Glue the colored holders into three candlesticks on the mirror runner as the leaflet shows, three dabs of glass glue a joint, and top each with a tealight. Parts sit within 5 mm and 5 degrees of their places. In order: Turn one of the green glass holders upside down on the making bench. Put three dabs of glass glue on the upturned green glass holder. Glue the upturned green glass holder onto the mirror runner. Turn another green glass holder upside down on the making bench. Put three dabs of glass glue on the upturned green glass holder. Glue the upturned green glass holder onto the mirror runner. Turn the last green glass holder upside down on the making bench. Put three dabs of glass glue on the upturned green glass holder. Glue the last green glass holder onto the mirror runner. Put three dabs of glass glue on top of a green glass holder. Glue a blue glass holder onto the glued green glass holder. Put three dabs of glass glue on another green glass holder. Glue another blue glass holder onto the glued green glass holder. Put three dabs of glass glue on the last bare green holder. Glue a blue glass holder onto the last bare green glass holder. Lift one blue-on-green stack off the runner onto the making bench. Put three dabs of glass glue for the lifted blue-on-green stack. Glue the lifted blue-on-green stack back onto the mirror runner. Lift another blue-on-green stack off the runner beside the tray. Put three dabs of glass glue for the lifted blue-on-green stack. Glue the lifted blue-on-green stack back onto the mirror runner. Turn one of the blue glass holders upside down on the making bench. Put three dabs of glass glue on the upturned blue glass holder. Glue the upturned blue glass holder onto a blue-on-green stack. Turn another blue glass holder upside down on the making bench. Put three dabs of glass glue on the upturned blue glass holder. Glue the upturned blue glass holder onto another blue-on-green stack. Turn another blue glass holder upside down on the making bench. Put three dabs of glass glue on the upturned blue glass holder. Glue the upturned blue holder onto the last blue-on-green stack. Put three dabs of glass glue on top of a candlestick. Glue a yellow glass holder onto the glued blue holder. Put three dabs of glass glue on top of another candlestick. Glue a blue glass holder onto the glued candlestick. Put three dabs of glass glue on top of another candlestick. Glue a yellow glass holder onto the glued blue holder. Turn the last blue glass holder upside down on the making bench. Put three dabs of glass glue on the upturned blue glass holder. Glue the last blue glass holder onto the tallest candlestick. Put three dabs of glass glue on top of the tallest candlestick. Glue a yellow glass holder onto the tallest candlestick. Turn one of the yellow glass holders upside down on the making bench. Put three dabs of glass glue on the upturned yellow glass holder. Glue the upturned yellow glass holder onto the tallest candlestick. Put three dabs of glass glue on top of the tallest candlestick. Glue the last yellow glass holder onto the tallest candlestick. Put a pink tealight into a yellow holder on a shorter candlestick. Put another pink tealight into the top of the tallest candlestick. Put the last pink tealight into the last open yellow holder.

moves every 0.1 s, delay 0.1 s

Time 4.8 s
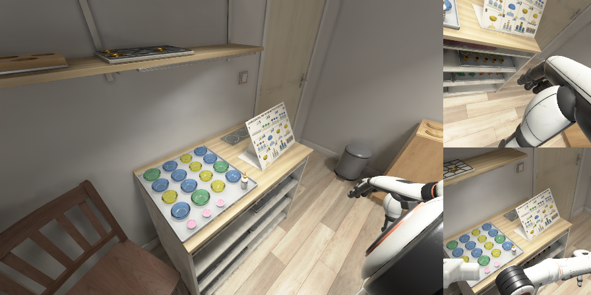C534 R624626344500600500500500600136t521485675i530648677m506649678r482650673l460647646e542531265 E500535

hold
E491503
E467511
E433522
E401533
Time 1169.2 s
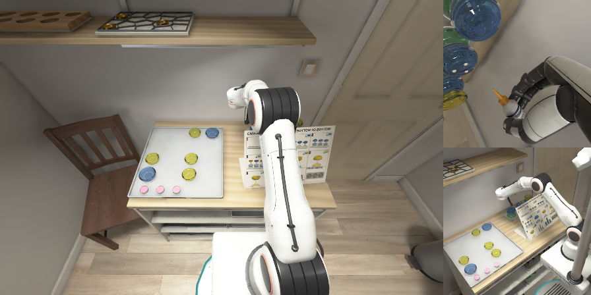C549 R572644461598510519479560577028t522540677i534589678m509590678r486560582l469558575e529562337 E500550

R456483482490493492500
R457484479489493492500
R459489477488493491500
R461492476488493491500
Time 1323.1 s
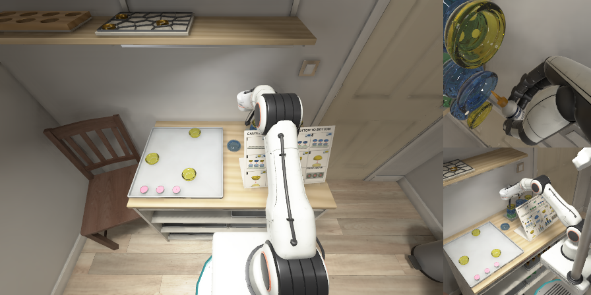C549 R588657458595531492499529596028t521538677i533587678m509588677r486560582l469558574e535570343 E500550

R493500507
R497499503
hold
hold
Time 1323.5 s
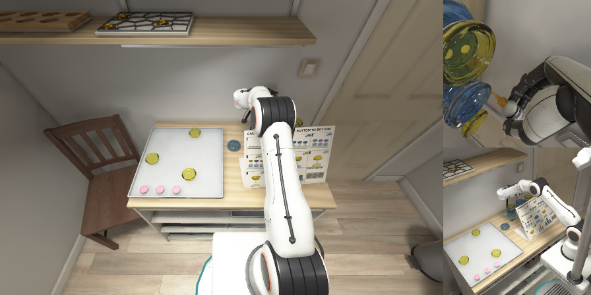C549 R585658461595531492498529596028t521538677i533587678m509588677r485560582l469558575e534574345 E500550

hold
Rt500507498m500497499r500499501l501499501
Rt500511497i499495498m500495498
Rt501513497i499494498r500500498l500500499
Ri499493498m500494498r500501497l500501498
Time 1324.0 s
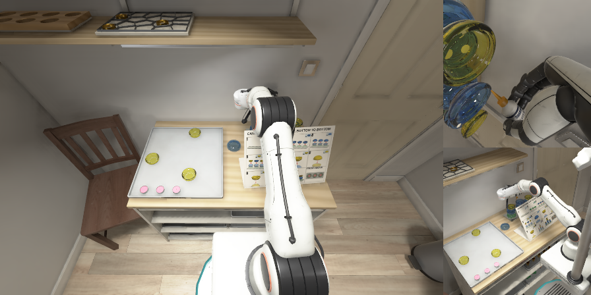C549 R585658461595531493498529596027t521539677i533587678m509588677r485559583l470558576e534574345 E500550

Rl500501498
Rr500501498l500501498
hold
hold
R501501498
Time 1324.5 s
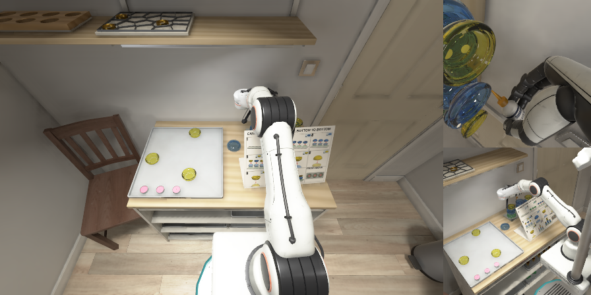C549 R585658461595531493498529596027t521539677i533586678m509588677r486561580l469559572e534574345 E500550

R502503498
R501504498
R499503498
R498501498
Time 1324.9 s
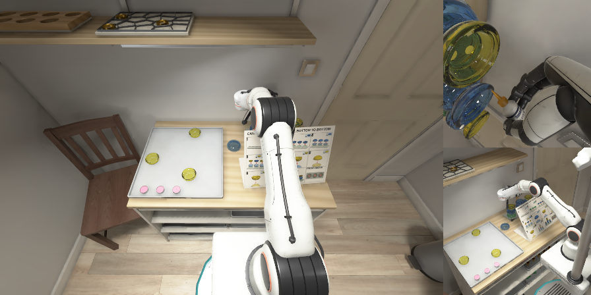C549 R585659461595531493498529596027t521539677i533586678m509588677r486561580l469559572e534574345 E500550

R499500498
R500500499
hold
hold
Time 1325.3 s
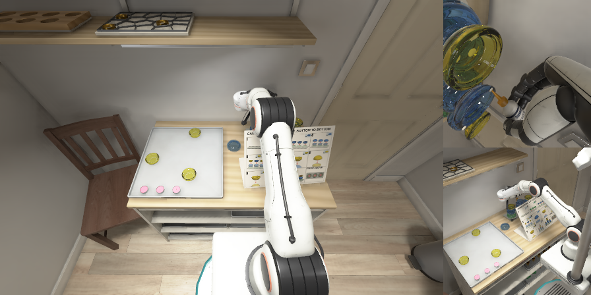C549 R585660461595531493498529596027t521539677i533586678m509588677r486561580l469559572e534574345 E500550

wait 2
R501496499t501511498i500495499m499495499r500501499
R503493500t501509498i500496499m499496499
R507493502t501508499m500497499
R510495504500501500500t500507499
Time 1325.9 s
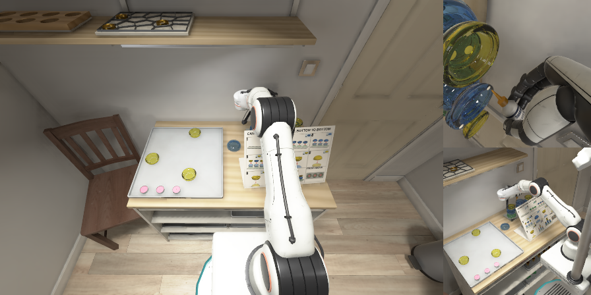C549 R586658461595531493498529596027t522539677i534587678m509588678r486561579l469559572e534574345 E500550

R514498506i499496499r500500501l501500501
R515499507t500507498i499497499
R512500505t500506499r500499502
R508499503l501499501
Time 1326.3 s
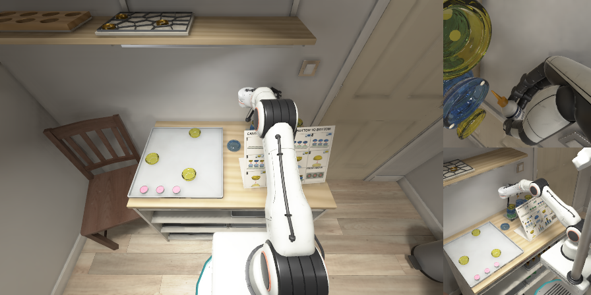C549 R591658464595531491499529596028t521538677i534587678m509588678r486561580l469559573e536577347 E500550

R505499501l501499502
Rr500500501
Rt501506499
hold
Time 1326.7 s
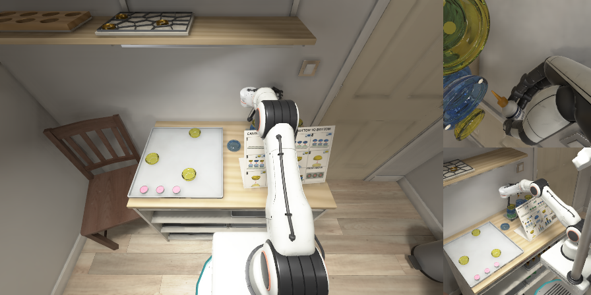C549 R593658465595531492499529596028t521538677i534586678m509588678r486560582l469558575e537578347 E500550

Rt501508498r500499501
Rt501512497i499495499m499495498r499499500
Rt501514497i499494499m499494498r499500498l500501499
Ri499492498m499493498r500501497l500501498
